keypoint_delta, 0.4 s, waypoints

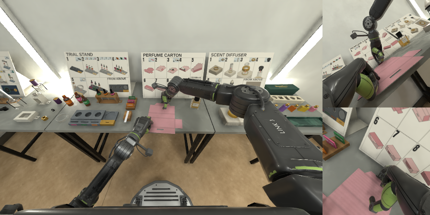R 9 522 496, -17 95 -25, -13 23 96, 40, tips 15 11 114, 14 88 115, 6 44 75, -10 40 66, -21 39 59. L -57 528 358, 29 75 59, -26 66 -71, 0, tips 22 -44 80, 17 -50 125, 6 -43 74, -10 -40 66, -22 -39 60. Base. Camera 537, 0 74 68, 100 0 0

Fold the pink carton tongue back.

R499505498500502511504497482t500500500i503485499m500499499r500500500l500500500 L501509503496503496497504497t501500501i499497500m500500500r500500500l500500500 B500500500
